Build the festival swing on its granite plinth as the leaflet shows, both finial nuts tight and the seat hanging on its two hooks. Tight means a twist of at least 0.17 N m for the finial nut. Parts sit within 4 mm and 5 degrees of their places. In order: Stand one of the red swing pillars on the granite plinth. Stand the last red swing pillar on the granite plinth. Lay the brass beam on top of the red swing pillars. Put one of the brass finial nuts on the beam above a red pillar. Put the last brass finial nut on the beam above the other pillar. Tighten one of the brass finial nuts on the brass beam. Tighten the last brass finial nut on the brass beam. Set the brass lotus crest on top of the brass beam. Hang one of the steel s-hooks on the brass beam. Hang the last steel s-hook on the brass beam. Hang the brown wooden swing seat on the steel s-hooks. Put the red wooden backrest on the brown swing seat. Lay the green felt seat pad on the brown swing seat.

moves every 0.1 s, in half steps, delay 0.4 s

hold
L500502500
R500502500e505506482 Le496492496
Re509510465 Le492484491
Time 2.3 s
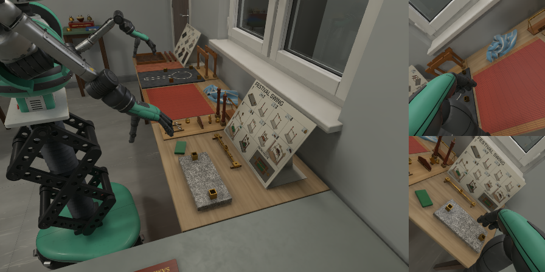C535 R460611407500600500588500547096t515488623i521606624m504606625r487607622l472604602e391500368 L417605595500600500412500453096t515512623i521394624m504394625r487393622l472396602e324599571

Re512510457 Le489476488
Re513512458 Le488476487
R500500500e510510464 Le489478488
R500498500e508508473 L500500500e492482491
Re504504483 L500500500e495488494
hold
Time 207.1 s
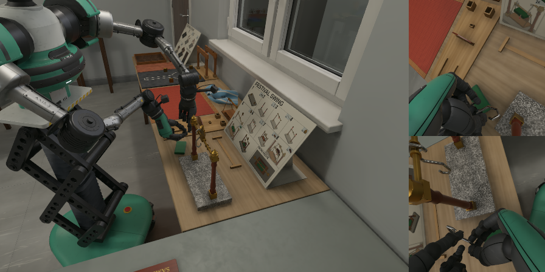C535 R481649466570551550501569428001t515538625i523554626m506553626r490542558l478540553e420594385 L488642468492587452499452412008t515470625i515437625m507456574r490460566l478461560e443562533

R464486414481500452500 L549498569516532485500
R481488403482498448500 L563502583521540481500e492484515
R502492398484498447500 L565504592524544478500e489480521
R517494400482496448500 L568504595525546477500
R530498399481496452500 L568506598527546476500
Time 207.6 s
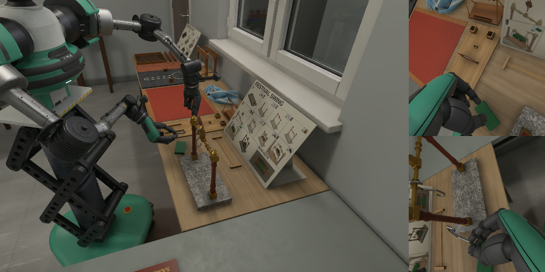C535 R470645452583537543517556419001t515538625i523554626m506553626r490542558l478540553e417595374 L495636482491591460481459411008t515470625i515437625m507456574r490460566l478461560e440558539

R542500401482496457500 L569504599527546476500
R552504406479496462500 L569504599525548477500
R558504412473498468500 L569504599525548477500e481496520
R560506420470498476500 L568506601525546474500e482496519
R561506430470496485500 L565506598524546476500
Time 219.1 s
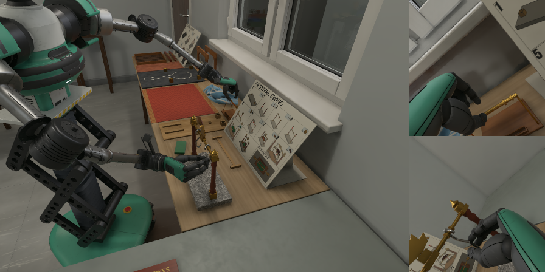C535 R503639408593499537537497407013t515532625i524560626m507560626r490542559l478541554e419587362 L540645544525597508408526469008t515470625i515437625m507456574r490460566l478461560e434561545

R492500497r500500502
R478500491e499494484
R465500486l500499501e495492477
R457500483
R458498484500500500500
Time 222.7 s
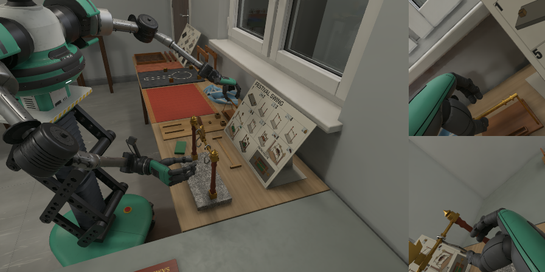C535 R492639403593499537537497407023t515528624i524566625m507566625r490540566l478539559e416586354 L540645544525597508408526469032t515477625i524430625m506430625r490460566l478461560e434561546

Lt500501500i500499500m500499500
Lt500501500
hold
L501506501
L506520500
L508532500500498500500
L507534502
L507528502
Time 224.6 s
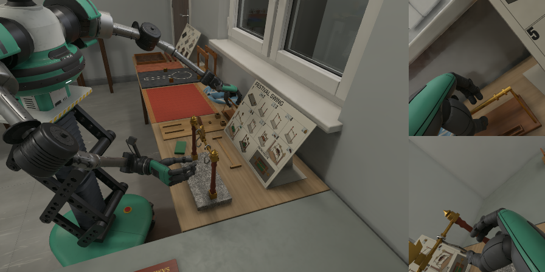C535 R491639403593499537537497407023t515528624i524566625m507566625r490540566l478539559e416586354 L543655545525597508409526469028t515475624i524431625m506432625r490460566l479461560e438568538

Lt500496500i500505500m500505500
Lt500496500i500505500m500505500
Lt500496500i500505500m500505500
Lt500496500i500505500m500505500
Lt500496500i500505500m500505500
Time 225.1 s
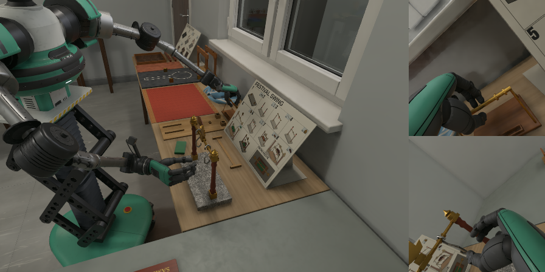C535 R492639403593499537537497407023t515528624i524566625m507566625r490540566l478539559e416586354 L543655545525597508409526469013t515467624i524439625m506440625r490460566l479461560e438568538

Lt500499500m500501500
Lt500496498i499502498m500502498r500500499l500500499
Lt501491497i499504498m500503498r500500497l500500497
Lt501489496m500504498
Li499504499r500500497
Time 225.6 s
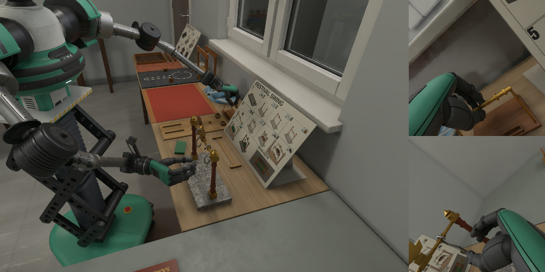C535 R492639403593499537537497407023t515528624i524566625m507566625r490540566l478539559e416586354 L543655545525597508409526468001t515463625i524446626m506447626r490460566l479461560e438568538

Li499505498m500504498r500500497l501499498
Lt501493498l501499498
Lm499504498r500500497l501499498
Lr500500497l500500498
hold
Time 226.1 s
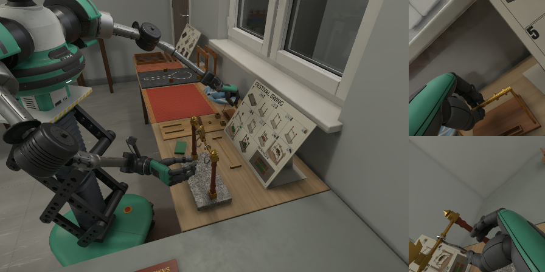C535 R492639403593499537537497407023t515528624i524566625m507566625r490540566l478539559e416586354 L543655545525597508409526469000t515460623i524447625m506447625r490460563l479461557e438568538

L500496500r500499497l500500498
hold
hold
Lt501493498r500499499l500499499
hold
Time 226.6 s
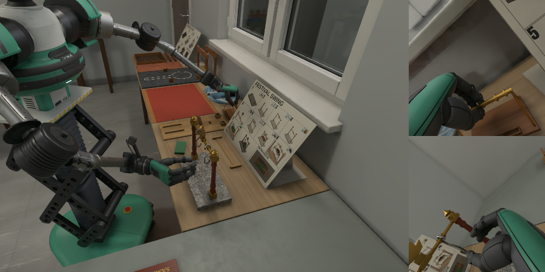C535 R492639403593499537537497407023t515528624i524566625m507566625r490540566l478539559e416586354 L543655545525597508409526469000t515460624i524448625m506448625r490460559l479460553e438568538

L500496500
L500480500r499499499l500499499e500478508
L500462500
L500454500
L497462500
L499476499
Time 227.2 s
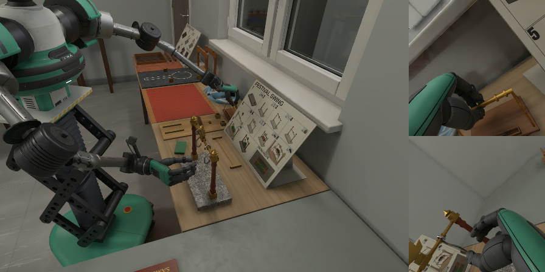C535 R492639403593499537537497407023t515528624i524566625m507566625r490540566l478539559e416586354 L543655545525597508409526469000t515460624i524448625m506448625r490458557l478459552e438567539

hold
L500498500
hold
L497494500500502500500
L492476497500508500500
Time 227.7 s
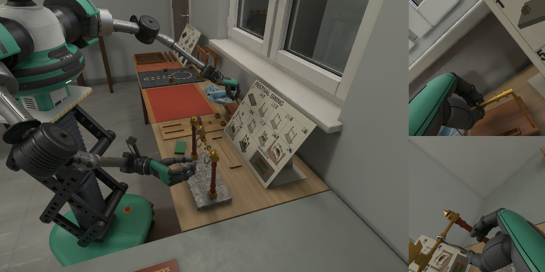C535 R491639403593499537537497407023t515528624i524566625m507566625r490540566l478539559e416586354 L543646545525597509409526469000t515459624i524448625m506448625r490458556l478458551e437562543

L485456492500514500500
L474436489499522501500
L465424486499528501500
L457424480499532501500
L452428474500536503500
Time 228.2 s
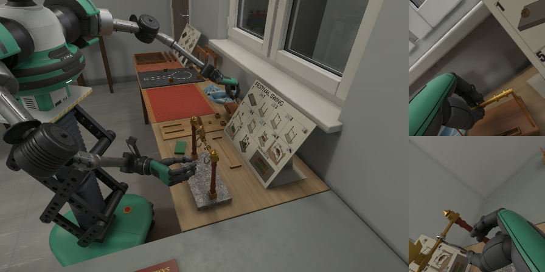C535 R492639403593499537537497407023t515528624i524566625m507566625r490540566l478539559e416586354 L542643544525597508408526472000t515459624i524448625m506448625r490458556l478458551e434558547

L445434469500540503500
L441440465499542501500
L434450460499544501500
L431456457499544501500
L430466453499546501500
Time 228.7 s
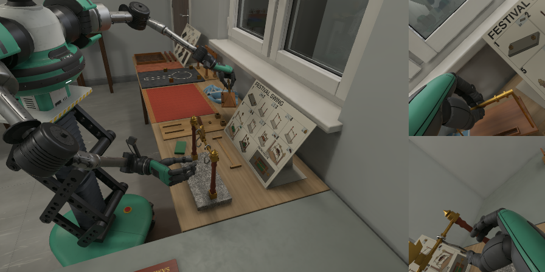C535 R492639403593499537537497407023t515528624i524566625m507566625r490540566l478539559e416586354 L531624539525597501403525499000t515459624i524448625m506448624r490458556l478458551e420547560

L430476450498548504500
L430486450498550504500
L430492453500550503500
L430500453499550501500
L433506453497548503500
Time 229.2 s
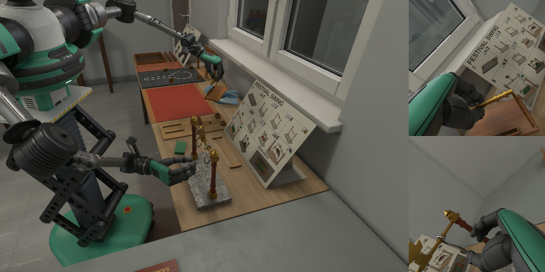C535 R491639403593499537537497407023t515528624i524566625m507566625r490540566l478539559e416586354 L513613528523597491410524537000t515459624i524448625m506448624r490458556l478458551e405545567

L435512456497548503500
L437518458500548503500
L438524462500548503500
L439528466498548504500
L443532471497548503500
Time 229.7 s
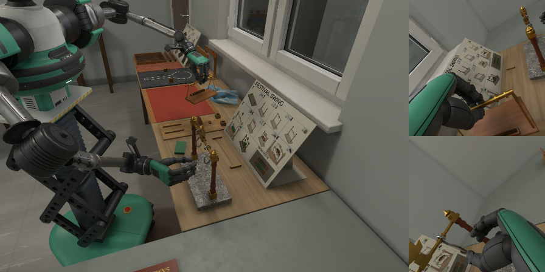C535 R491639403593499537537497407023t515528624i524566625m507566625r490540566l478539559e416586354 L495613515515597482434523572000t515459624i524448625m506448624r490458556l478458551e398547569

L447534475499548501500
L453538481500548503500
L457538485500548503500
L459538488500548503500
L463538496500548503500
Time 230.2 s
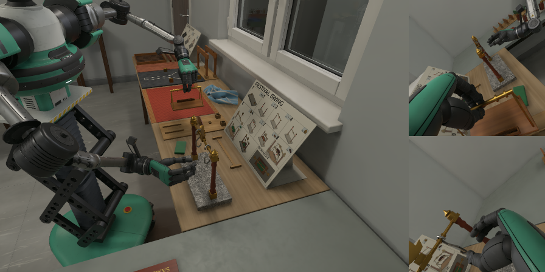C535 R491639403593499537537497407023t515528624i524566625m507566625r490540566l478539559e416586354 L480619507506597478467523592000t515459624i524448625m506448624r490458556l478458551e400547568

L470538503499546501500
L477538510500546500500
L482536516501548501500
L488536522501546501500t501493497i498505498m500502499r500499500
L493538522501534501500
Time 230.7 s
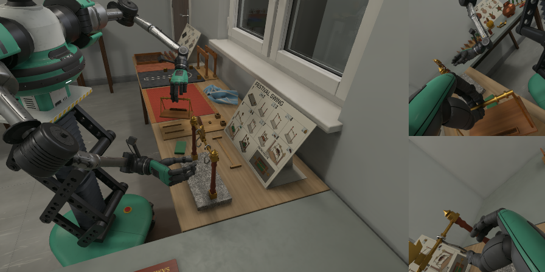C535 R492639403593499537537497407023t515528624i524566625m507566625r490540566l478539559e416586354 L467631503493597477514523596000t515459624i524448625m506449624r490458556l478458551e413548564

L496540517501522501500e525528480
L500538508501512501500
L500534503
L500520500
hold
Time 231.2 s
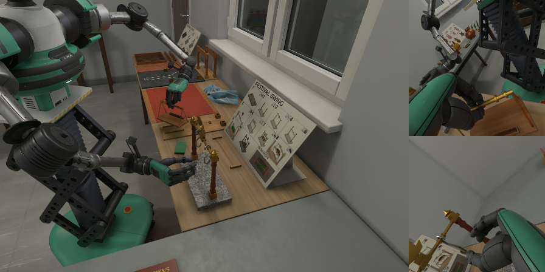C535 R492639403593499537537497407023t515528624i524566625m507566625r490540566l478539559e416586354 L463641508484597482548524584000t515459623i523448625m506448624r490457556l478458551e423553557

hold
hold
L500500500
L500506500501498499500
L500508500
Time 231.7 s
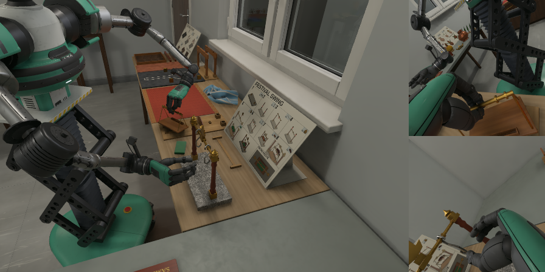C535 R492639403593499537537497407023t515528624i524566625m507566625r490540566l478539559e416586354 L463648509483597483551524583000t515459623i523449625m506449624r490457556l478458551e425556555

L500510500501496499500
L500510500503496500500
L499510499
L499508499503498500500
L500508500501496499500
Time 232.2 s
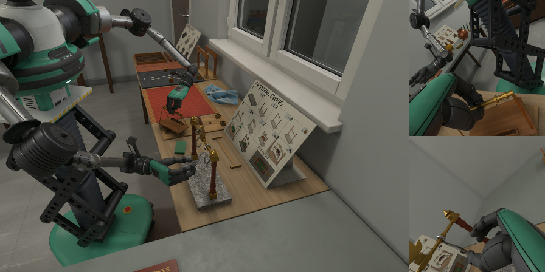C535 R492639403593499537537497407023t515528624i524566625m507566625r490540566l478539559e416586354 L463649509484597483550523583000t515459623i523449625m506449624r490457556l478458551e425557555

L500510500501496499500
L500508500
Lt501494499m500503499
L499500501500498500500t501494498i500503499
hold
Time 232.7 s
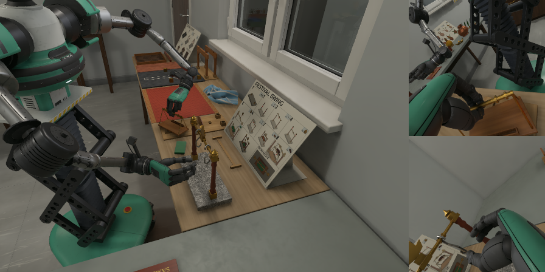C535 R492639403593499537537497407023t515528624i524566625m507566625r490540566l478539559e416586354 L463652509485598485548521585000t515458623i523449625m506449624r490457556l478458551e426558554

hold
hold
hold
L499502499
hold
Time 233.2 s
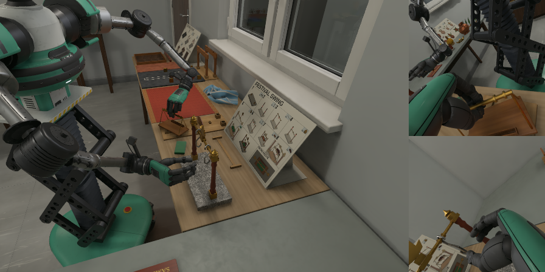C535 R492639403593499537537497407023t515528624i524566625m507566625r490540566l478539559e416586354 L463653509485598485546521586000t515458623i524449625m506449624r490457556l478458551e425558555

hold
Li499503499
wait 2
Lt501498500i499499500m500499500r500501501l501501501
Lt500508501i500491501m500490501r500502504l501503503
Lt500516502i502483502m500483501r500501506l501502507
Lt500517501i501484500m500484500r500502508l500501504
Li500490500m500490500l500501503
Ll500500502
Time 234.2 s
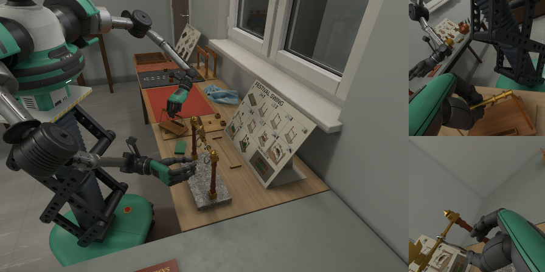C535 R492639403593499537537497407023t515528624i524566625m507566625r490540566l478539559e416586354 L463653509485598485546521586000t515458623i523448625m506448625r490458557l478458551e425558554

Lr500500502
Ll501500502
L501488501
L504474504
L505462506
L505458506
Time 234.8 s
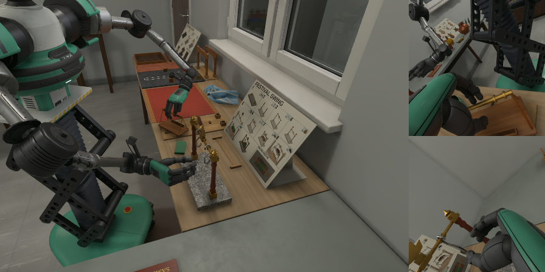C535 R492639403593499537537497407023t515528624i524566625m507566625r490540566l478539559e416586354 L463653509485598485546521586030t515475624i524431626m506431625r490460566l478460558e425558555

L507462505
L504472504
L501484501
L500494500
hold
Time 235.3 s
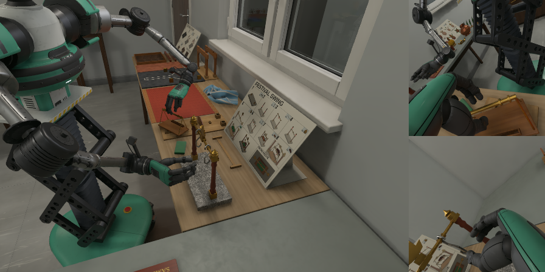C535 R491639403593499537537497407023t515528624i524566625m507566625r490540566l478539559e416586354 L464645510485598485547520586030t515476624i524431626m506431625r490460566l479461559e423555557

hold
Li500499500
Lt500506502i499491502m500507496
Lt499519502i496479502m499518482
Lt500529500i496470499m500526462
Lt500529497i494474496m500518460
Li495484496m501505473
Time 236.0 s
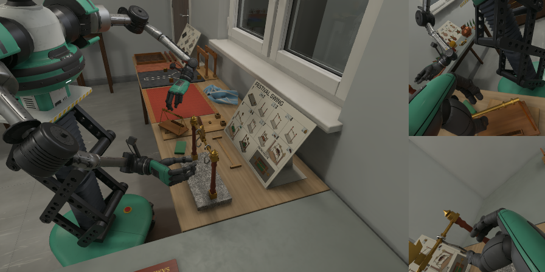C535 R491639403593499537537497407023t515528624i524566625m507566625r490540566l478539559e416586354 L465642511485598485546521586030t515476624i524430626m506431625r490460566l479461559e422554558

Lm501501489
Lm500500495
Li499500500m500500496
R497500506504498502500 L506498503501498501500t500501500e507492496
R489500524514494506500 L518494514504490502500
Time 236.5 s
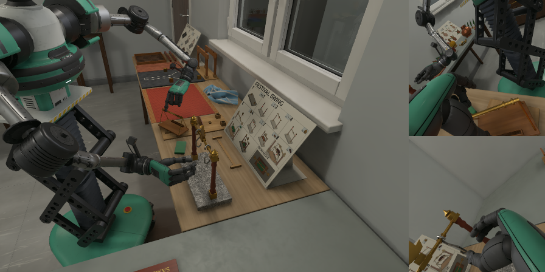C535 R492639403593499537537497407023t515528624i524566625m507566625r490540566l478539559e416586354 L465642511485598485546521586070t515510623i516395624m506456579r490460566l479461559e422554558

R481500544525490510500 L534490523504478502500
R472500567536484516500 L548488526507466505500
R465500583546480520500 L558494522510458505500
R462500592551476523500 L565504511511452506500
R461502596554474524500 L569520507512448508500
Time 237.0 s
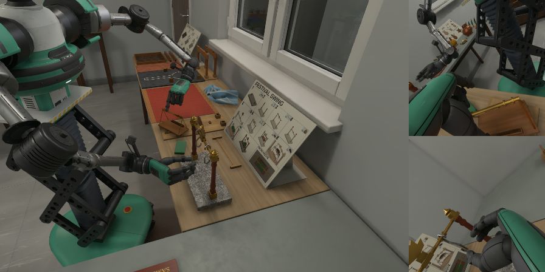C535 R490639407592499540540505408023t515528624i524566625m507566625r490540566l478539559e416586354 L468642512485598486542519589072t515512623i515394624m506456575r490460566l479461559e423553557

R462502597556474522500e502504509 L573534506515446508500e524526478
R462502597554474524500 L572542510515450508500e522536474
R459502600556474525500 L564540517514458506500e521538473
R459502600556474525500 L553538519513468505500e520534471
R460500602554474524500 L535538514510478502500e515532475
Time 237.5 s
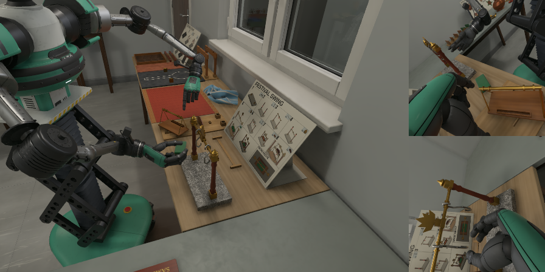C535 R481639428584495554550547427023t515528624i524566625m507566625r490540566l478539559e415587354 L482642517484598488505513599072t515512623i515394624m506456575r490460566l479461559e426554555

R460502602554474524500 L517536506506488500500e508528482
R460502602554474524500 L503534503e501524486
R460504602554474524500 L497528500
R460502599554474524500 L497514500
R462504592550476522500
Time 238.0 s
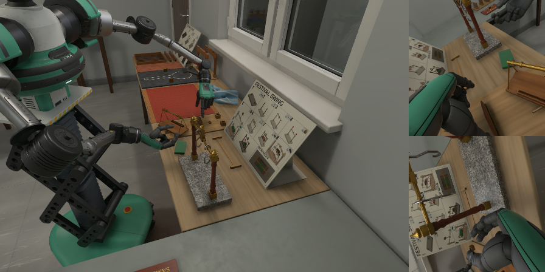C535 R469639458572479567545587479023t515528624i524566625m507566625r490540566l478539559e415592361 L498654521481598493469501595072t515512623i515394624m506456575r490460566l479461559e432565546

R468504578542480519500
R479504563531484513500
R498502548517490506500
R510502532507496502500
R508500514
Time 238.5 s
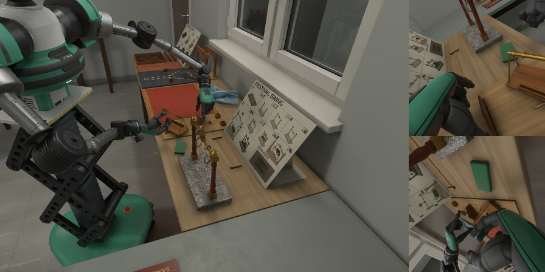C535 R459639484563460566525591532023t515528624i524566625m507566625r490540566l478539559e410601373 L498658521481598494469500595072t515512623i515394624m506456575r490460566l479461559e432568545

R503500503
hold
hold
Ri500502500
Rt500488502i500516500m500508501r500500503l501500501
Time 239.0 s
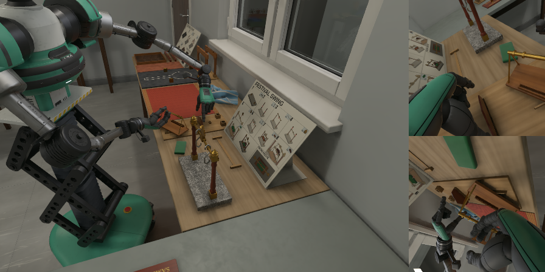C535 R458639494561455565519588544023t515528624i524566625m507566625r490540566l478539559e409603379 L498658521481598494469500595072t515512623i515394624m506456575r490460566l479461559e432568545

Rt498466500i500536497m500529500r499505523l501499511
Rt499450491i499551488m499549492r497535546l498513536
Rt499451482i497544484m497551484r496576539l493553542
Rt499468483r498577516l489580517
Rt501485489i498513491m498516491r501550495l491569490
Rt502494495m500507495r502518493l498534481
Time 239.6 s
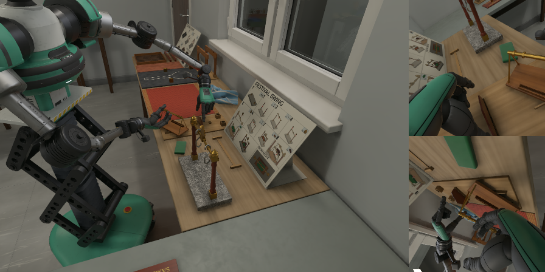C535 R459639494561455565519588544066t514506626i524591625m507584626r490541581l479538567e409603379 L498658521481598494469500595072t515512623i515394624m506456575r490460566l479461559e432568545

Rt502497497r501511494l501510490
R504500504t501505505i500494505m500496504r500500502l503497503
R513500518t500508507i500489509m500490509r500498503
R523498528500498503500t500508507i500498502m500499501l501499501
R525498534t500504503i500498501m500500499r500495504l501499501e516492535
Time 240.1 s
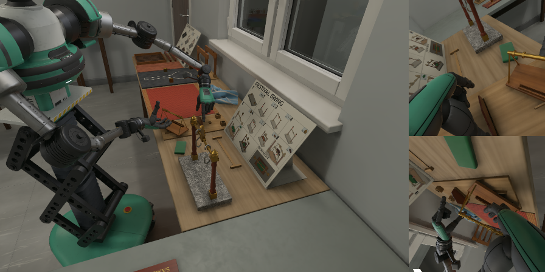C535 R459639494561455565519588544096t515464607i521629608m504629609r488624608l469620590e409603379 L498658521481598494469500595072t515512623i515394624m506456575r490460566l479461559e432568545

R526498531500500500500t500500499i500497503m500496503r500497502l501499501e514492536
R520494525t500501500i500495504m500496504r500497503
R514490515t500502501m500496504l500499501
R507486507m500498502
R501480501t500502501m500498501
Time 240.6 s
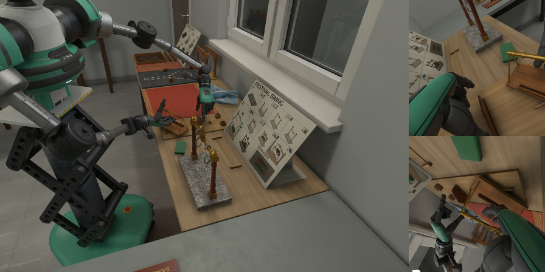C535 R463639500561455565518588544096t515472615i521623613m504625612r488622612l472617592e411602385 L498658521481598494469500595072t515512623i515394624m506456575r490460566l479461559e432568545

R499472499t500500499i500498501m500498501
R500466500t500499499i500499500m500499500l500501499
R500464500t500500501l500499500
R500470500t500500501r499499500
Rl499501499
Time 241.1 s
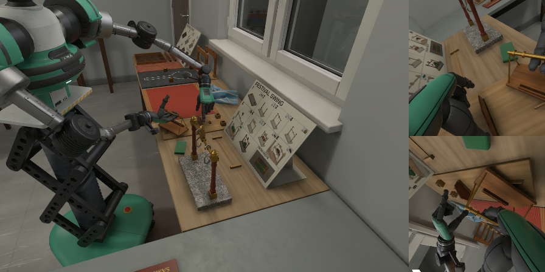C535 R466636502561455565518588544096t515475615i521619616m504619618r488620614l472616593e413600388 L498658521482598494469500595072t515512623i515394624m506456575r490460566l479461559e432568545

R500494500
Rl499504497
Rr500499500l499503497
Rl500501499
Rl500499501
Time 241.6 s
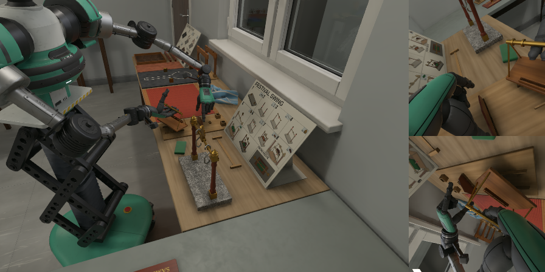C535 R466629502561455565518588544096t515475616i521619616m504619618r487620614l472615594e415598386 L498658521481598494469500595072t515512623i515394624m506456575r490460566l479461559e432568545

Ri500499501
R497498494r501499501
R494494476500502500500
R492490453500506500500
R490488433500508500500
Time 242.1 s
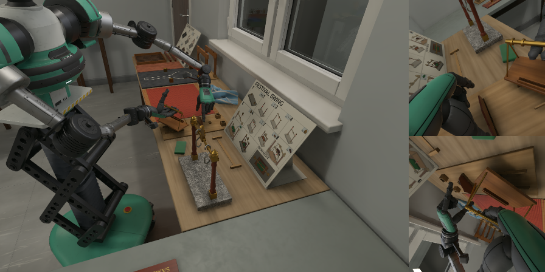C535 R466629502561455565518588544096t515475616i521619616m504619618r487620613l471616593e415598386 L498658521481598494469500595072t515512623i515394624m506456575r490460566l479461559e432568545

R486486423500510500500i499499501r500499501
R488484419500514497500e487492433
R492484418500516497500
R496484416501516499500r500498501
R499484416501516499500i500499500
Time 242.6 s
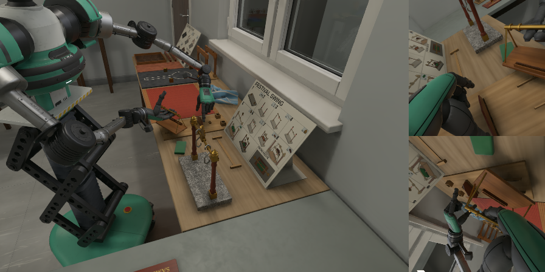C535 R464627491564456563519588542096t515475616i521619616m504619618r488620614l471616593e415598377 L498658521481598494469500595072t515512623i515394624m506456575r490460566l479461559e432568545

R505484417501518499500
R508486417500518497500r499499500
R512490416500518497500e480482448
R518494416501516499500
R522498417501516499500
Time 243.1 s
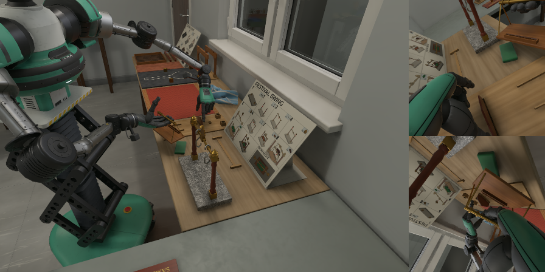C535 R463623468572456553526589539096t515475616i521618617m504619618r488619614l471616593e410595359 L498658521481598494469500595072t515512623i515394624m506456575r490460566l479461559e432568545

R525500420500516500500i500499500
R525502420500514500500
R527504420500514497500
R529506422500512497500
R529508422500512500500e484476471
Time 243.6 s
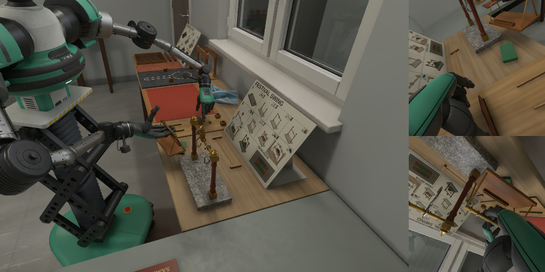C535 R468622445579455542532588534096t515475616i521618617m504619618r487619614l471616593e404591345 L498658521481598494469500595072t515512623i515394624m506456575r490460566l479461559e432568545

R529510422500512500500e486474472
R530512423500510500500i501500500r501500500
R531514431500508500500
R533514445500508500500
R541512471
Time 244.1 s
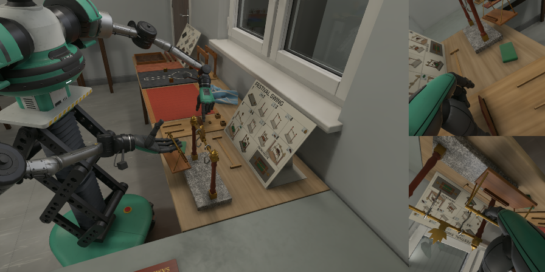C535 R475624424583455533536588529096t515475616i521618616m504619618r487619614l471616593e398585336 L498658521481598494469500595072t515512623i515394624m506456575r490460566l479461559e432568545

R546512493
R542510507i499499501r499499500
R531508510
R515504508
hold
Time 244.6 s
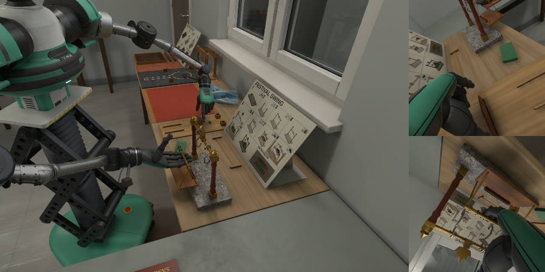C535 R486628410585455528538588527096t515475616i522619616m504619618r488620614l471616593e397583333 L498658521481598494469500595072t515512623i515394624m506456575r490460566l479461559e432568545

Rr500500501
Rl501500500
hold
R500498500
hold
